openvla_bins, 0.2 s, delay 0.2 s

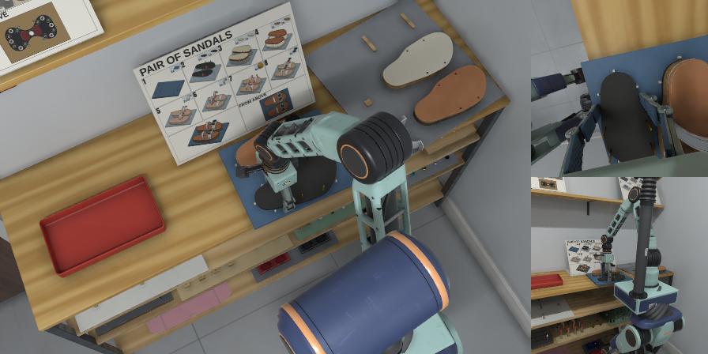R 34 37 1501, 6 40 91, -47 -80 38, 85. Base. Camera 1428, -5 -39 -92

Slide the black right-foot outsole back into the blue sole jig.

124 129 127 128 128 128 140 128 128 128
